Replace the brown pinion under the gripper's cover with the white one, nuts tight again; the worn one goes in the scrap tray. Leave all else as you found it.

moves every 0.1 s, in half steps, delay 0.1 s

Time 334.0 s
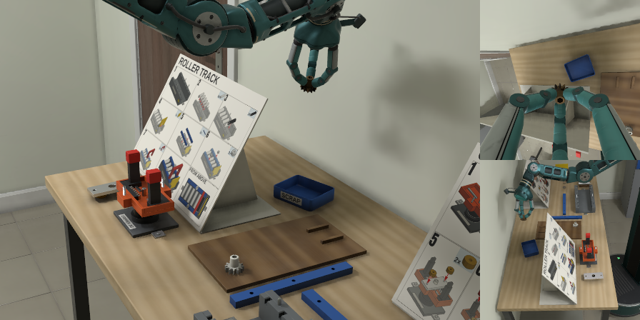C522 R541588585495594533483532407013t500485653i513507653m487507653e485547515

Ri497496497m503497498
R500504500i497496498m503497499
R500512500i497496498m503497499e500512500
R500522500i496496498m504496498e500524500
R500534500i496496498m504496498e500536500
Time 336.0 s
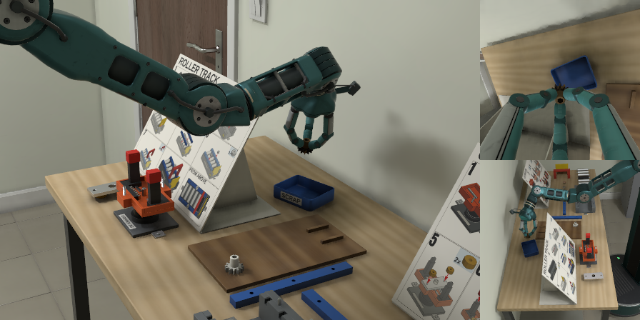C522 R541622585495594534483532407013t500486652i513507653m487507653e485582515

R500540500i496496498m503497498e500542500
R500542500i496496498m503497498e500542500
R500542500i496496498m503497498e500542500
R500540500i496496497m503497498e500542500
R500534500i496496497m503497498e500542500
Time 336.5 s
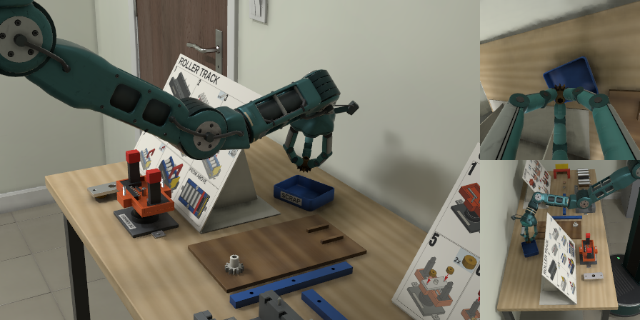C522 R541634585495594534483532407013t500486652i513507653m487508652e485593515

R500524500t500503499i496496498m503497499e502536500
R500512500i496496498m503497498e502522500
Ri496496498m504497498
Rt500504498i496496498m503497498
Ri496496498m503497498
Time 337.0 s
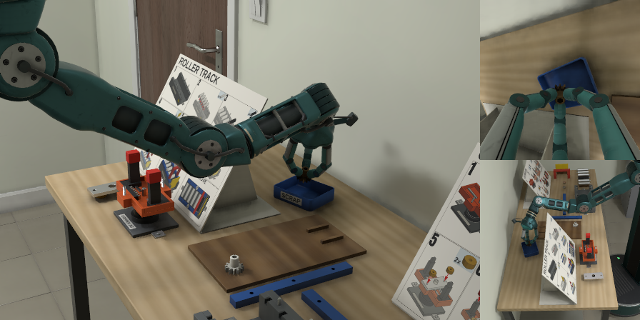C522 R541639585495594534483532407013t500485653i513507653m487508652e485600515

Ri496496498m503497499
Rt500503499i496496498m503497499
R502508502i496496498m503497499
R505520505i496496498m504497498
R507528507t500504498i496496498m503497498
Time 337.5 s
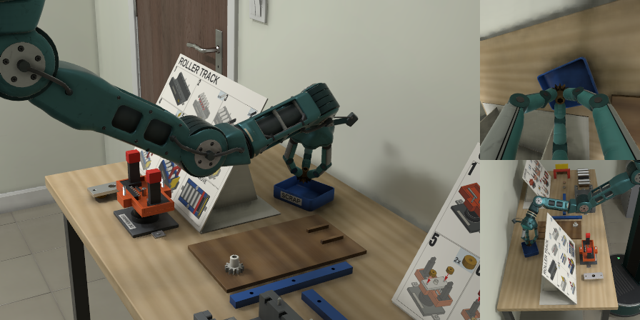C522 R541640585495594534483532407013t500486653i513507653m487508653e485599515

R505532505i496496498m503497498
R504530503i496496497m503497498
R500526500i496496497m503497498
R500520500t500503499i496496498m503497498
R498516500i496496498m503497498
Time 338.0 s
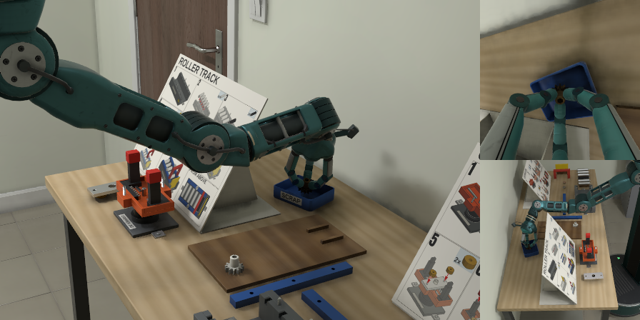C522 R542647586495594534483532407013t500486652i513507652m487508652e486598515

R500512500i496496498m503497498
Rt500504498i496496497m503497498
Ri496496498m503497499
Ri497496498m503497498
Ri497496498m503497498
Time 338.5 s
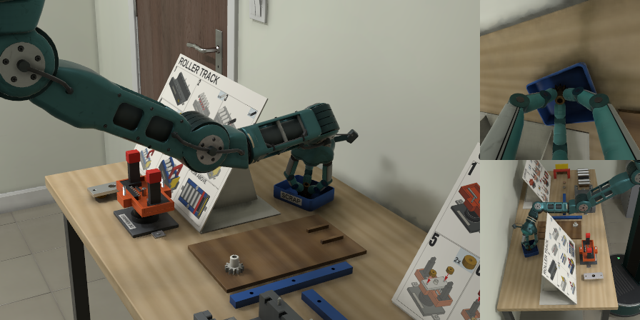C522 R542649586495594534483532407013t500486652i513507652m487508652e486598515

Rt500501499i498498499m502498499
Rt500499500i500500499m500500501
R500500500i501501500m499501500
Rt500499500i502501500m498501500
Rt500498500i502501500m498501499
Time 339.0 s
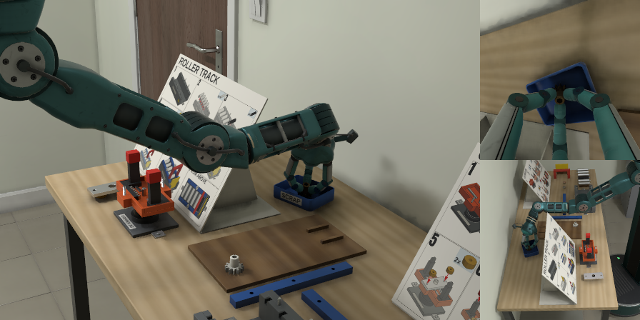C522 R542650586495594534483532407015t500484653i513508652m486508653e486598515

Rt500497500i503502500m497502500
Rt500496500i503502500
hold
Rt500498500i502501500m499501500
hold
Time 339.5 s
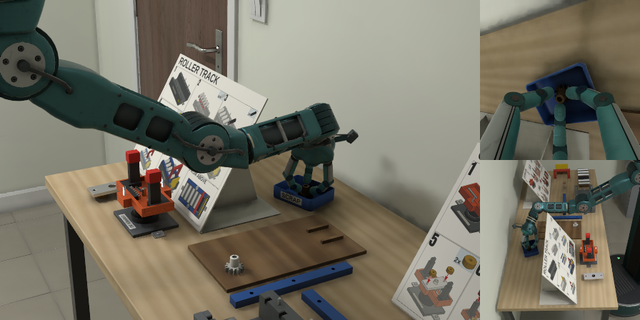C522 R542650586495594534483532407023t500480653i517510652m483510652e486598515

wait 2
R500494500
R500484500
R500476500
R500472500
R498474500
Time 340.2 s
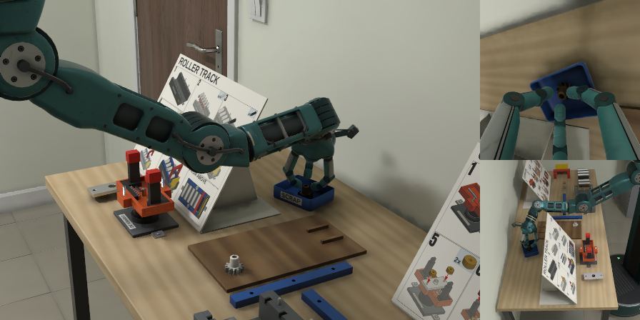C522 R542646586495594534483532407025t500479653i518510652m482510652e486598515

R500478500
R500486500
hold
hold
hold
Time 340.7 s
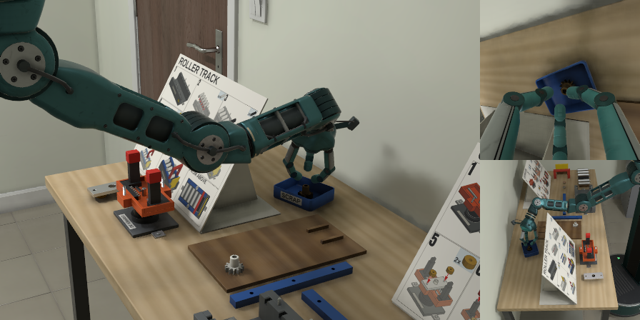C522 R542642586495594534483532407025t500479653i518510652m482510652e486598515

R500496500
R500488500e500488500
R500478500e500474500
R500468500e500462500
R498458500e500458500
R498448500e500454500
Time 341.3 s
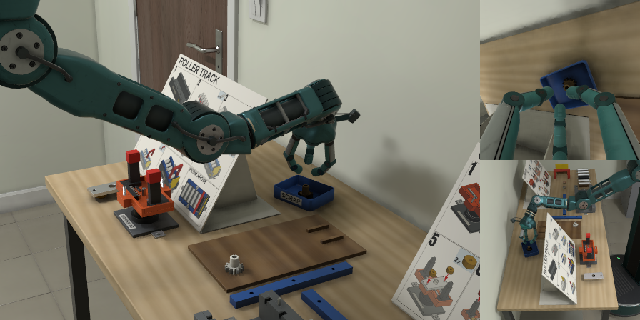C522 R542637586495594534483532407025t500479653i518510652m482510652e486593515

R500440500e502452500
R500446500e502454500
R500452500e502456500
R500460500e500456500
R500458500e500454500
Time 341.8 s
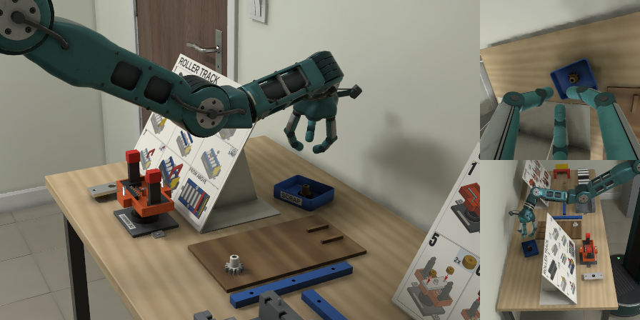C522 R542623586495594534483532407025t500479653i518510652m482510652e486582515

R500456500e500454500
R500454500e500456500
R500456500e500456500
R500456500e500456500
R500456500e500456500
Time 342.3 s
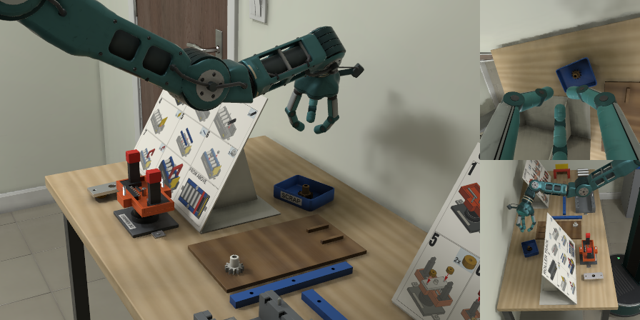C522 R542612586495594534483532407025t500479653i518510652m482510652e486570515

R500456500e500456500
R500458500e500456500
R500456500e500456500
R498456500e500458500
R500456500e500456500
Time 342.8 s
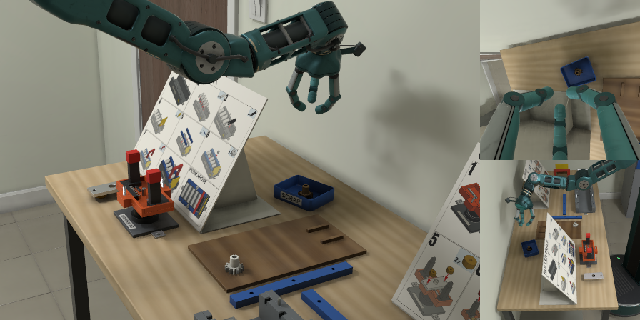C522 R542601586495594534483532407025t500479653i518510652m482510652e486559515

R500458500e500456500
R500458500e500456500
R500464500e500456500
R500476500e500464500
hold
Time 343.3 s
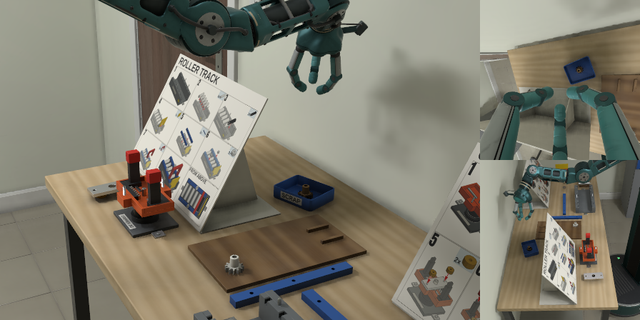C522 R542591586495594534483532407025t500479653i518510652m482510652e486548515

hold
hold
hold
R505500482
R510502461498502500500
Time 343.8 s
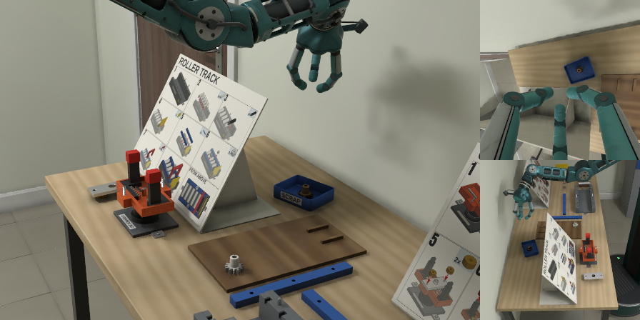C522 R542590586495594534483532407025t500479653i518510652m482510652e486546515

R516508432494504501500
R519514412492506501500
R515522395490508501500
R505530392488508500500
R491536394488508500500
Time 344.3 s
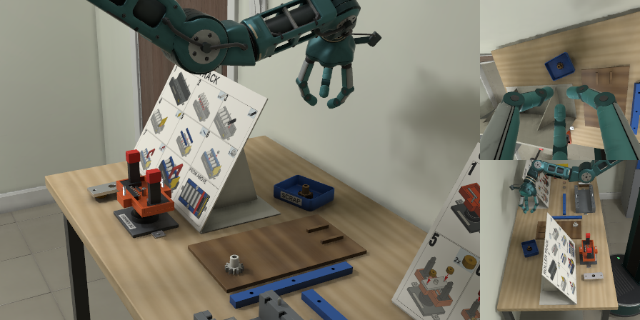C522 R546594565497596528478527406025t500479653i518510652m482510652e485552507

R478544398488508500500
R461550405488508500500
R450554414488508500500
R438558422488508500500
R434560428488508500500
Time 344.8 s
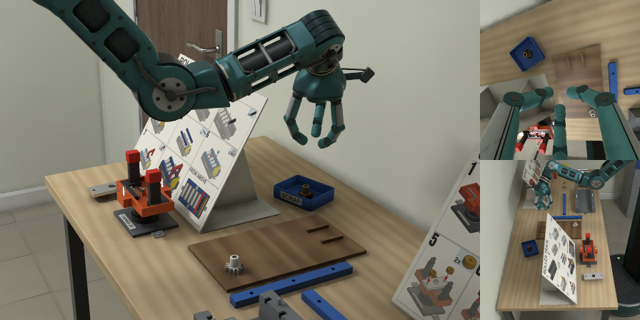C522 R538606540499598519471518406025t500479653i518510652m482510652e474567494

R429562433488508500500
R427562435488508500500
R427564435488508500500
R427562435490508501500
R429562435490508501500
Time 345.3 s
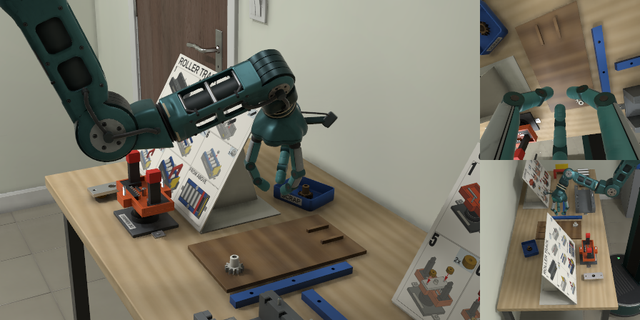C522 R519622523500600509465508407025t500479653i518510652m482510652e453580485

R428562437490506501500
R436560442490506501500
R445556450490506501500
R466548469
R486540486
